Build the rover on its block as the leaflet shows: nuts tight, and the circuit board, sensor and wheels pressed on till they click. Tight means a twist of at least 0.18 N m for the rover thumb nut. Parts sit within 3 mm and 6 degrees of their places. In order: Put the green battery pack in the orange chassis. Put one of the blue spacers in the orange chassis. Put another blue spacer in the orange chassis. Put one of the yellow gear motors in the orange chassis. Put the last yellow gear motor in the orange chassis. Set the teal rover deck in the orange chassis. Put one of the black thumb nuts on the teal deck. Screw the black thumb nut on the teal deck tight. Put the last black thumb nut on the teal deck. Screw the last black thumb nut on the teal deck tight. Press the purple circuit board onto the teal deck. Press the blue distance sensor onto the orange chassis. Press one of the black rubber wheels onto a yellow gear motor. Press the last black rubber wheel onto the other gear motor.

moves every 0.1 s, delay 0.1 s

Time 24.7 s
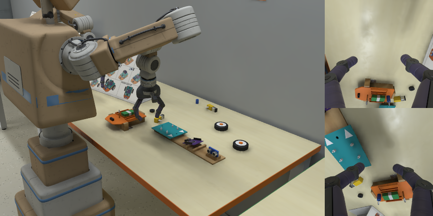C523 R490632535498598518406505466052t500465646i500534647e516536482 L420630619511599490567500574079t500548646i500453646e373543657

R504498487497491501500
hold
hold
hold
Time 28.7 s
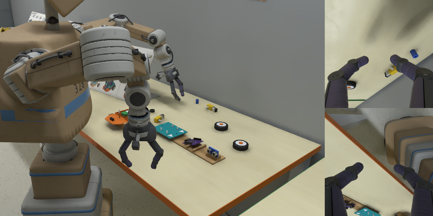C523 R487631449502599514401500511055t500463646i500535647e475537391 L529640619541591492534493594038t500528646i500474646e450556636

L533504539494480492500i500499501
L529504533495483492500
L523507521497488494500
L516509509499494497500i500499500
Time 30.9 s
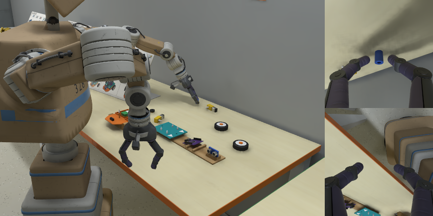C523 R487631449502599514401500511055t500463646i500535647e475537391 L551652635553585497504500600030t500524646i500477647e463570626

Lt500496500i500505500
Lt500496500i500505500
Lt500496500i500505500
Lt500496500i500505500
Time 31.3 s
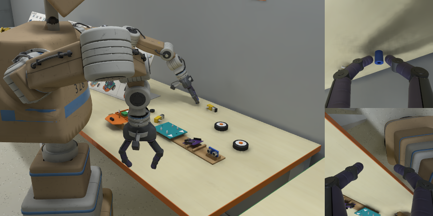C523 R487631449502599514401500511055t500463646i500535647e475537391 L551652635553585497505500600019t500519646i500483647e463570625

Lt500496500i500505500
Lt500496500i500505500
Lt500498499i500504498
Lt500495498i500509496
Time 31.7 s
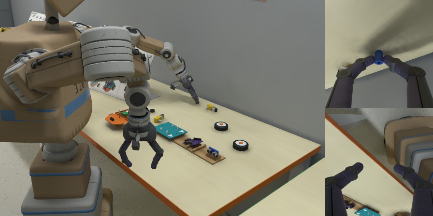C523 R487631449502599514401500511055t500463646i500535647e475537391 L551652635553585497504500600012t500515646i500486647e463570625

L498496499
L497484498501502501500t500494498
L495470496502505502500
L487461490504514505500e498470503
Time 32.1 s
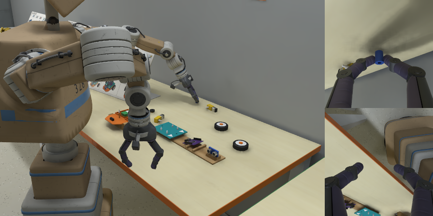C523 R487631449502599514401500511055t500463646i500535647e475537391 L551650635553585497505500600011t500515646i500488646e463568626

L477458483507524509500
L465464474508531511500
L456477468508534511500
L450487464506535511500
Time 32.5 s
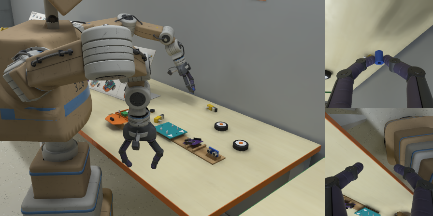C523 R487631449502599514401500511055t500463646i500535647e475536391 L541634629542590491535493593010t500515646i500488646e459554629

L448493462505535511500
L448496462503535510500
L448497462501535509500
L447497462499535508500
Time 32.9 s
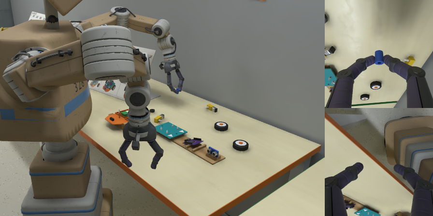C523 R487631449502599514401500511055t500463646i500535647e475536391 L522631616525595483572493569010t500515646i500488646e452548633

L448497461497535507500
L448497460495536507500
L449497461494535506500
L448497461492535505500
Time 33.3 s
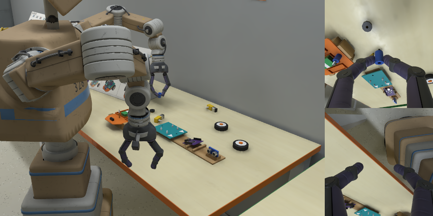C523 R487631449502599514401500511055t500463646i500535647e475536391 L497630598502596474598503519010t500515646i500488646e448547635

L448497461490534505500
L448497461488534504500
L450497462487532503500
L453497466487530502500
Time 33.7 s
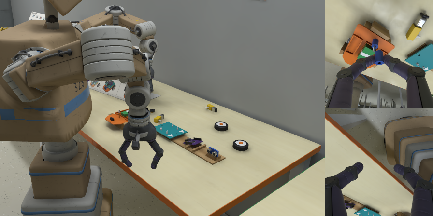C523 R487631449502599514401500511055t500463646i500535647e475536391 L475629582482592466595507468010t500515646i500488646e447547636

L458498469488526502500e507501497
L470503478491518502500
L482508487494511501500
L491506494
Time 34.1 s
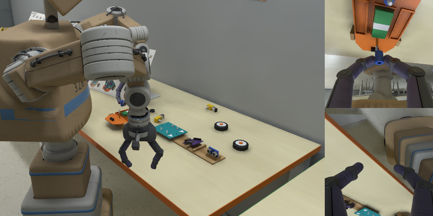C523 R487631449502599514401500511055t500463646i500535647e475536391 L459630570466586462577501436010t500515646i500488646e449548635

hold
L498499499499500501500
hold
L499499500500500500500
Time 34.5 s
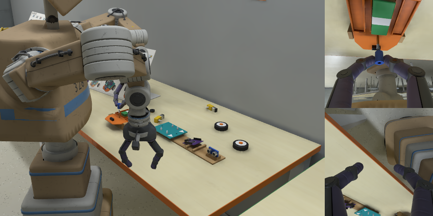C523 R487631449502599514401500511055t500463646i500535647e475536391 L457631569464585461574500433010t500515646i500488646e450550635

hold
L499501500500500499500
L499503500
L498504500500500499500
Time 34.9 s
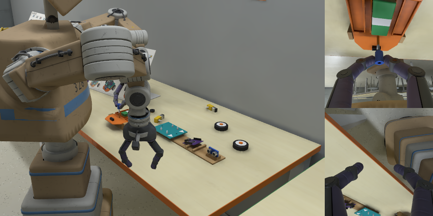C523 R487631449502599514401500511055t500463646i500535647e475536391 L456632569464585460574500433010t500515646i500488646e449550635

L499504500
L499504500500500499500
L499505500
hold
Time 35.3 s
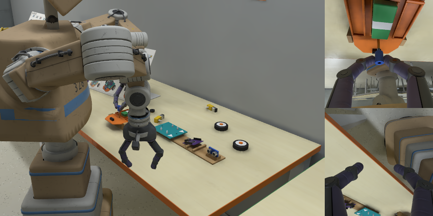C523 R487631449502599514401500511055t500463646i500535647e475536391 L456634569465585460574499433010t500515646i500488646e450551635

L499500499
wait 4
L499499500
hold
hold
L499504500
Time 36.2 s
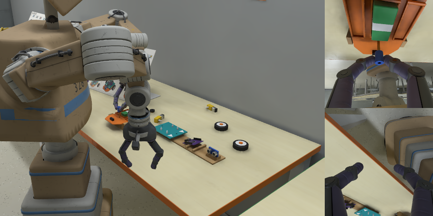C523 R487631449502599514401500511055t500463646i500535647e475536391 L456635569465585460574499433010t500515646i500488646e450552635

L499510500
L499512500
L499511500t500494497i500507498
L499511500499500500500
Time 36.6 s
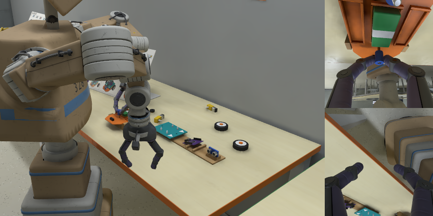C523 R487631449502599514401500511055t500463646i500535647e475536391 L456640569465585460574499433010t500515646i500488646e451554635

L499510499t500495498i500505498
L499505500t500499500i500502499
L499501500t500502501i500499500
Lt500504501i500497500
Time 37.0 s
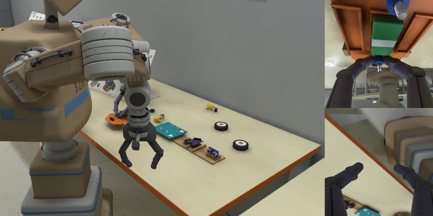C523 R487631449502599514401500511055t500463646i500535647e475536391 L456643569465584460574498433012t500515646i500487647e452556635

Lt500505500i500495500
Lt500505500i500494500
Lt500503500
Lt500501500
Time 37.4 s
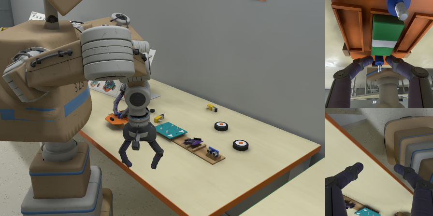C523 R487631449502599514401500511055t500463646i500535647e475536391 L456643569465584460574498433023t500521646i500481647e452556635

L500497500
L504488504501500499500
L510478508502500499500t500502500i500498500
L520472509506498496500
